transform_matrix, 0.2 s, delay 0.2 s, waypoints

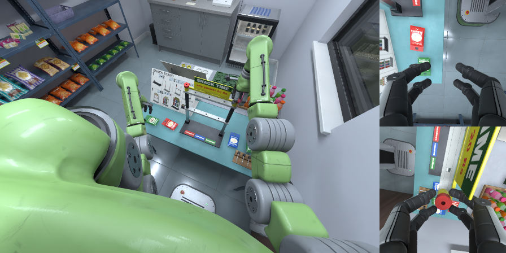R 617 -13 418, 0 0 -100, 98 21 0, 23, tips 18 -19 147, 18 20 146, -18 19 147, -18 -20 146. L 405 463 288, 0 0 -100, -100 0 0, 45, tips 18 31 146, 18 -30 146, -18 -30 146, -18 30 146. Base. Camera 97 29 915, 47 21 -86, 40 -92 0
right matrix: -0.215 0.977 -0.004 0.617 0.977 0.215 -0.003 -0.013 -0.002 -0.005 -1.000 0.418; gripper: 0.023; thumb: 0.018 -0.019 0.147; index: 0.018 0.020 0.146; middle: -0.018 0.019 0.147; ring: -0.018 -0.020 0.146
left matrix: 0.003 -1.000 0.002 0.405 -1.000 -0.003 0.000 0.463 0.000 -0.002 -1.000 0.288; gripper: 0.045; thumb: 0.018 0.031 0.146; index: 0.018 -0.030 0.146; middle: -0.018 -0.030 0.146; ring: -0.018 0.030 0.146
base: 0.000 0.000 0.000

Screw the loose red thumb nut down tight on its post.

right matrix: -0.210 0.978 -0.004 0.617 0.978 0.210 -0.003 -0.013 -0.002 -0.005 -1.000 0.417; gripper: 0.016; thumb: 0.018 -0.014 0.147; index: 0.018 0.015 0.146; middle: -0.018 0.014 0.147; ring: -0.018 -0.016 0.146
left matrix: 0.003 -1.000 0.002 0.404 -1.000 -0.003 0.000 0.463 0.000 -0.002 -1.000 0.288; ring: -0.018 0.029 0.146
base: -0.001 0.000 0.000
